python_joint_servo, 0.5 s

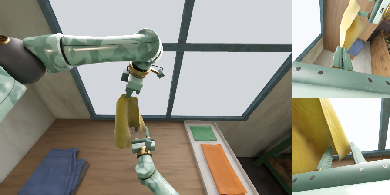R joints 5 -3 -45 83 -81 -44 105, 474 28 1094, 99 13 0, 13 -99 0, 44. L joints 108 10 -95 87 142 -137 37, 463 75 1345, 19 37 -91, -98 1 -21, 2. Torso joints 560. Base. Head 0 38. Camera 103 0 1611, 79 0 -62, 0 -100 0
right.servo_j([0.080, -0.057, -0.790, 1.449, -1.411, -0.767, 1.824])
right.gripper.move(0.044)
left.servo_j([1.881, 0.182, -1.659, 1.519, 2.470, -2.393, 0.644])
left.gripper.move(0.002)
torso.move(0.560)
base.move(0.000, 0.000, 0.000)
head.move(0.001, 0.664)

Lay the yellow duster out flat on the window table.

right.servo_j([0.103, -0.049, -0.826, 1.442, -1.357, -0.835, 1.835])
right.gripper.move(0.028)
left.servo_j([1.883, 0.182, -1.659, 1.518, 2.472, -2.394, 0.643])
left.gripper.move(0.001)
